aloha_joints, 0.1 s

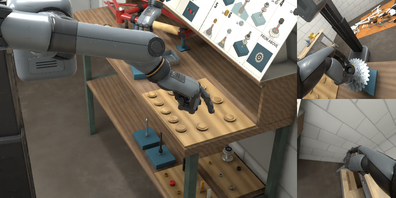R joints 65 147 -76 141 -96 37 -135, 378 -388 363, 9 -3 -100, 94 -34 9, 0, tips 35 77 95, 30 110 121, 6 40 65, -13 38 60. L joints 52 78 -82 64 -54 91 32, 448 423 162, 0 0 -100, 72 70 0, 35, tips 19 -18 124, 26 -74 125, 6 -66 123, -14 -43 56. Torso joints 793. Base. Camera 51 -1368 1094, 19 81 -56, 97 -23 0
[0.913, 1.357, -1.426, 1.111, -0.946, 1.590, 0.554, 0.36, 0.019, -0.018, 0.124, 0.026, -0.074, 0.125, 0.006, -0.066, 0.123, -0.014, -0.043, 0.056, 1.138, 2.563, -1.318, 2.452, -1.678, 0.643, -2.349, 0.00, 0.035, 0.077, 0.095, 0.030, 0.110, 0.121, 0.006, 0.040, 0.065, -0.013, 0.038, 0.060, 0.793, 0.000, 0.000, 0.000]

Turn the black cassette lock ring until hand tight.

[0.953, 1.366, -1.502, 1.114, -0.913, 1.571, 0.537, 0.54, 0.018, -0.010, 0.123, 0.027, -0.082, 0.125, 0.006, -0.081, 0.124, -0.014, -0.042, 0.061, 1.151, 2.561, -1.334, 2.455, -1.690, 0.647, -2.346, 0.00, 0.035, 0.077, 0.094, 0.029, 0.110, 0.120, 0.006, 0.040, 0.065, -0.013, 0.038, 0.060, 0.796, 0.000, 0.000, 0.000]
